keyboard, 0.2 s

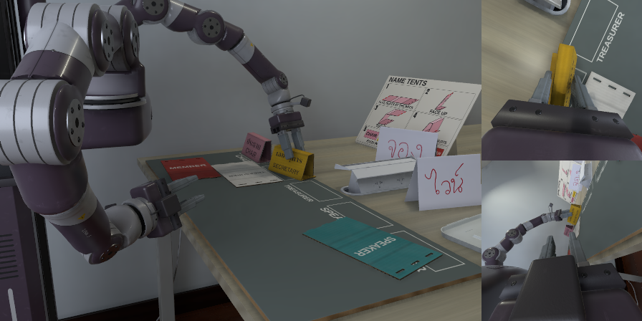R -94 283 801, 60 -8 80, 33 93 -15, 30. L 164 326 1251, 27 90 -34, -79 0 -61, 39. Base. Camera 400, 0 27 96, 100 0 0

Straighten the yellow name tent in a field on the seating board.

L> x3
